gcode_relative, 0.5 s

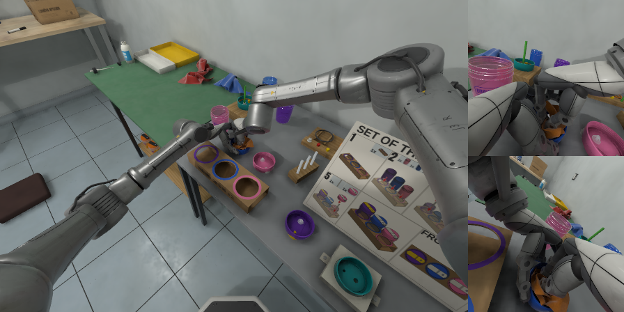R 716 -19 29, 3 3 -100, 94 34 4, 0, tips 16 38 135, 23 50 134, 7 47 133, -11 46 60. L 712 -26 26, -23 -72 -66, -95 31 -1, 77, tips 12 -8 134, 25 -101 135, 6 -101 135, -11 -46 60. Base. Camera 135 0 608, 66 0 -75, 0 -100 0

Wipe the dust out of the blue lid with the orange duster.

T1 G91 G1 X-18.0 Y-14.8 Z-0.6
T1 M100 (thumb) 0.2 -1.0 0.7
T2 G91 G1 X-0.3 Y0.1 Z0.3 A0.0 B0.0 C0.0 S62.1
T2 M100 (thumb) -0.1 -1.2 0.0
T2 M100 (index) -0.7 -2.7 -0.4
T2 M100 (middle) 0.2 -1.8 0.3
M100 (base) 0.2 0.1 0.1
